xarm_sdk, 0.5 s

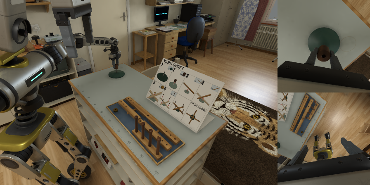R 386 -115 530, 0 0 -100, 0 -100 0, 110. L 272 706 86, 0 0 -100, 42 91 0, 39. Base. Camera 574 -520 661, -7 82 -57, 100 8 0
right.set_servo_cartesian([386.2, -115.3, 530.3, -180.0, 0.0, 0.0])
right.set_gripper_position(850)
left.set_servo_cartesian([272.3, 705.8, 85.9, -179.8, -0.1, 155.1])
left.set_gripper_position(300)
base.move(0.0, 0.0, 0.0)

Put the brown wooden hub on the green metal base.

left.set_servo_cartesian([272.1, 705.7, 45.7, -179.8, -0.1, 155.1])
left.set_gripper_position(0)
